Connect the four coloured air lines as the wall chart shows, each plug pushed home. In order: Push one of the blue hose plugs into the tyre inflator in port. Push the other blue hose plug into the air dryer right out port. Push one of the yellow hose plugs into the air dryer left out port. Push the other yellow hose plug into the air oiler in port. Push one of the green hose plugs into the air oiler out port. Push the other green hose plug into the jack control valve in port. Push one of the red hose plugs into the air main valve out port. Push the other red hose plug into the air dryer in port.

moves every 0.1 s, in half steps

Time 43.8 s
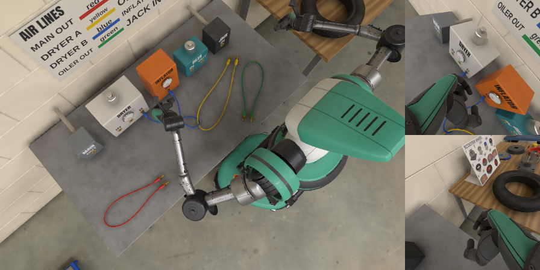C576 R596799462437577511550529581013t518527606i517567607m507544574r490540566l478539559e688738399 L466784356522558579582445517016t517477606i518435607m506457574r490460566l478461559e499778246

L566584590490508493500t500501500i499500500m500499500r500499500l501500500
L572578590490510496500t500497500i499497501m500500501r500500501
L579568591490512499500t500498501i499495502l500500501e509532580
L588556594490512502500e511524587
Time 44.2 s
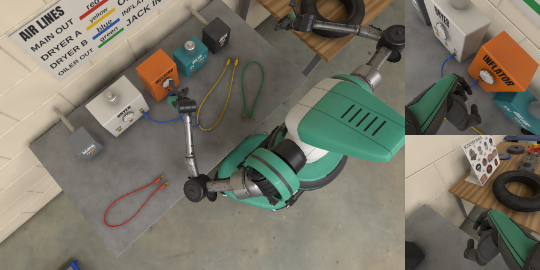C576 R596799462437577511550529581013t518527606i517567607m507544574r490540566l478539559e688738399 L482800375530563572581444515013t517473606i517434608m506457575r490460566l479461559e500786263

L595536595489514506500e514518596
L602518596487516507500e520510604
L607508593489518512500e524502605
L610506590491518516500e530496602
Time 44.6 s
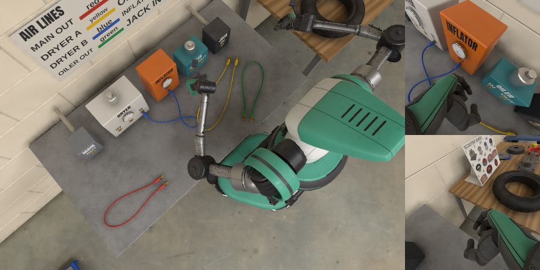C576 R596799463437577511550529581013t518527606i517567607m507544574r490540566l478539559e688738399 L503804394533570563586451510012t517472607i517434608m506457575r490460566l479461559e504789284

L610518585491520519500e535496594
L610534582492522523500e542498586
L605554575495522526500e546502574
L601568571498524528500e551504565
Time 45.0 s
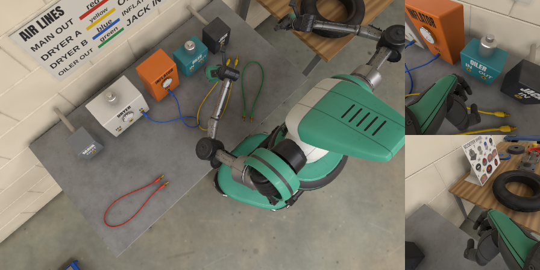C576 R596799463437577511550529581013t518527606i517567607m507544574r490540566l478539559e688738399 L525813411529579554594466498012t517472607i517434608m506457575r490460566l479461559e512788302

L595574565499524530500e554506556
L589576560501524531500e557506551
L578564551504522531500e554504545
L566548546505522530500e544492541
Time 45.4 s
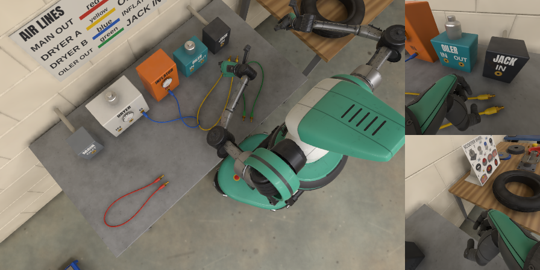C576 R596799463437577511550529581013t518527606i517567607m507544574r490540566l478539559e688738399 L542827423520584550598488482012t517472607i517434608m506457575r490460566l479461559e524789314

L552532535506518525500e527480536
L538520527506514520500e515476531
L519510515e506484517
L507504504502502504500
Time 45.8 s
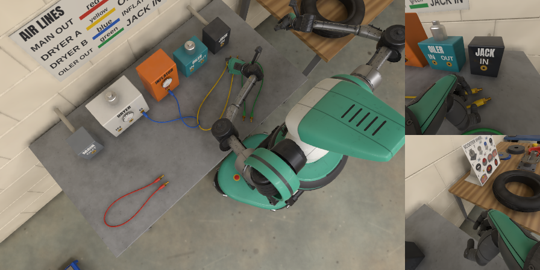C576 R596799463437577511550529581013t518527606i517567607m507544574r490540566l478539559e688738399 L548831428514585551597500474012t517472607i517434608m506457575r490460566l479461559e528785320

L500500497500500500500
hold
hold
hold
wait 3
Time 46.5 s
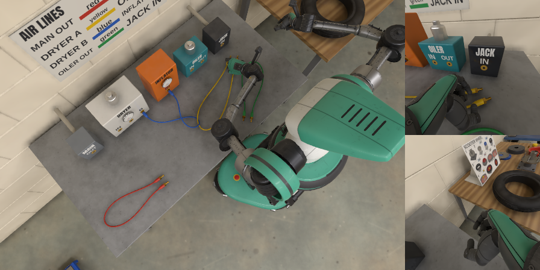C576 R596799463437577511550529581013t518527606i517567607m507544574r490540566l478539559e688738399 L548831428514585551597500474012t517472607i517434608m506457575r490460566l479461559e528785320

L506512505500498500500e507492510
L510522510500496500500e515486519
L512524514e519488518
L507522513
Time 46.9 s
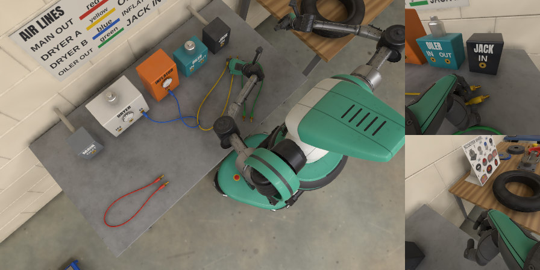C576 R596799463437577511550529581013t518527606i517567607m507544574r490540566l478539559e688738399 L550834430513585551597500476012t517472607i517434608m506457575r490460566l479461559e531783323

L507518510
L509514505
L509508505
L506508505
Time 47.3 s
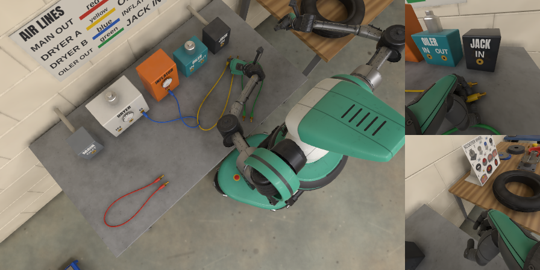C576 R596799462437577511550529581013t518527606i517567607m507544574r490540566l478539559e688738399 L552838431513585551597500476012t517472607i517434608m506457575r490460566l479461559e534783324

L496506504
L490504505
L490506505
L496508502
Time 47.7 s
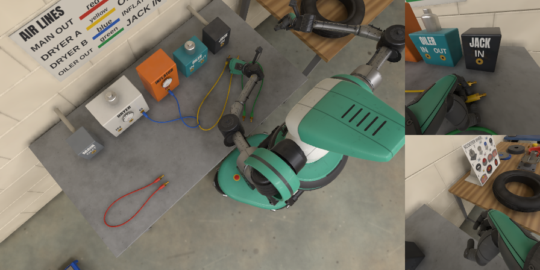C576 R596799462437577511550529581013t518527606i517567607m507544574r490540566l478539559e688738399 L550839433513585551597500476012t517472607i517434608m506457574r490460566l479461559e535783325

L500506500
hold
Lr500500499
hold
